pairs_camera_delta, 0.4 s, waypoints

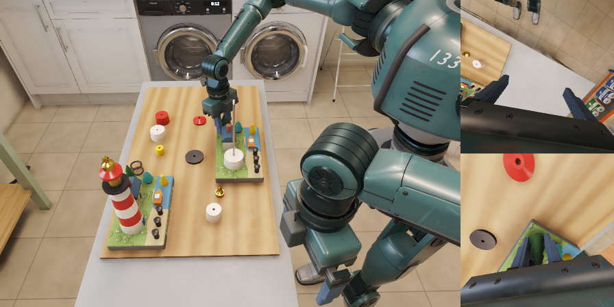R -20 -84 1038, 11 75 65, 68 -53 50, 28. L 112 152 472, 1 69 72, 27 69 -67, 110. Base. Camera 1595, -1 -69 -72

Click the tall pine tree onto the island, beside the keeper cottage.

R: position x=+0 y=-1 z=-1 rotation rx=+0.3 ry=+0.2 rz=-0.2 grip=+15 | L: position x=+0 y=+0 z=+0 | base forward=+0 left=+0 turn_left=+0.0
